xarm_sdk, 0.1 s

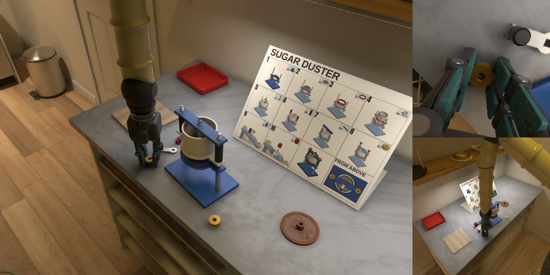R 537 -274 24, 0 0 -100, 24 -97 0, 24. Base. Camera -46 -654 680, 72 25 -65, 33 -94 0
arm.set_servo_cartesian([537.2, -274.2, 23.9, -179.8, 0.1, 13.9])
arm.set_gripper_position(184)
base.move(0.0, 0.0, 0.0)

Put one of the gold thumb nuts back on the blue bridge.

arm.set_servo_cartesian([536.1, -273.9, 42.6, -179.8, 0.0, 13.9])
arm.set_gripper_position(110)
